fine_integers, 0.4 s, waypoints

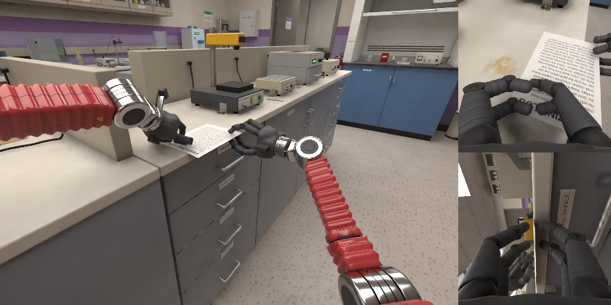R 822 -135 938, 69 72 0, 0 0 -100, 15, tips 18 -15 146, 18 15 146, -18 15 146, -18 -15 146. L 794 40 953, 72 -33 -61, -42 -91 0, 0, tips 1 -2 147, 18 -11 108, -18 -11 108, -18 11 108. Camera 177 -14 1203, 88 -14 -45, -15 -99 0
82168,-13495,93839,-14852,5975,-6009,1464,1850,-1541,14644,1842,1524,14627,-1842,1523,14626,-1842,-1510,14638,79418,3952,95260,25963,-5711,12798,0,141,-155,14679,1842,-1105,10834,-1842,-1087,10791,-1842,1116,10842

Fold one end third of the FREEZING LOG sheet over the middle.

82260,-13493,93769,-14850,6007,-6018,500,1850,-1041,14644,1842,1124,14627,-1842,1124,14627,-1842,-1007,14641,79546,4085,94699,26044,-5695,12702,0,-60,101,14676,1842,-1090,10817,-1842,-1098,10784,-1842,1170,10835
